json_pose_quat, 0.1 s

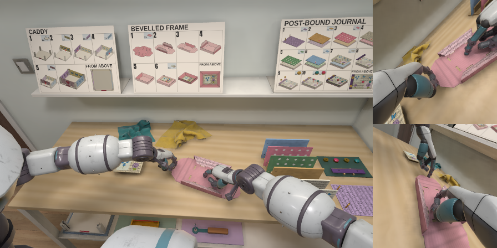R 591 -284 804, 8 9 -99, 77 63 11, 0, tips 44 95 117, 40 137 149, 7 50 80. L 625 -27 831, -15 6 -99, -93 33 16, 0, tips 45 -96 117, 36 -135 150, 8 -50 80. Base. Camera 35 -251 1653, 75 13 -65, 13 -99 -5
{"right": {"position": [0.591, -0.284, 0.804], "rotation": [0.016, 0.427, 0.903, 0.055], "gripper": 0.000, "thumb": [0.044, 0.095, 0.117], "index": [0.040, 0.137, 0.149], "middle": [0.007, 0.050, 0.080]}, "left": {"position": [0.625, -0.027, 0.831], "rotation": [0.041, 0.576, -0.814, -0.068], "gripper": 0.000, "thumb": [0.045, -0.096, 0.117], "index": [0.036, -0.135, 0.150], "middle": [0.008, -0.050, 0.080]}, "base": [0.000, 0.000, 0.000]}

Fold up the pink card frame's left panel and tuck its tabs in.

{"right": {"position": [0.588, -0.284, 0.789], "rotation": [0.004, 0.422, 0.907, 0.018], "thumb": [0.043, 0.096, 0.117], "index": [0.042, 0.128, 0.153]}, "left": {"position": [0.622, -0.036, 0.844], "rotation": [0.047, 0.554, -0.828, -0.070], "thumb": [0.045, -0.096, 0.118], "index": [0.051, -0.137, 0.148]}}
